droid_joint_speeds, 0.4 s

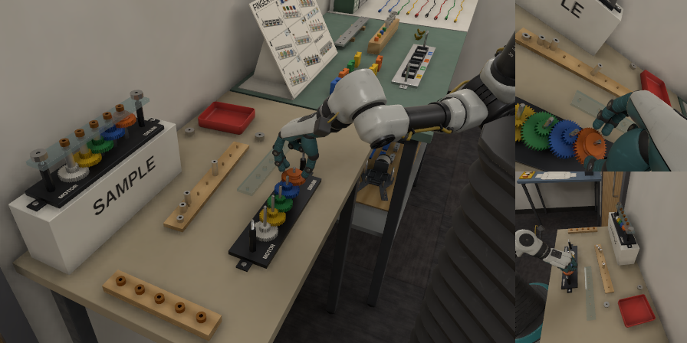R joints -21 25 124 -11 -82 64, 320 -385 75, 3 0 -100, 64 -77 2, 35, tips 15 22 124, 24 72 126, 6 71 125, -10 41 66, -22 39 59. Torso joints 407. Base. Camera 605 302 608, -23 -77 -59, -96 28 0

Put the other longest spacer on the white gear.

[0.12, 0.27, 0.08, 0.25, -0.21, 0.08, 0.63, 0.000, 0.000, 0.000, 0.000, 0.000, 0.000, 0.000, 0.000, 0.000, 0.000, 0.000, 0.000, 0.000, 0.000, 0.000, 0.000, 0.000, 0.000, 0.000]
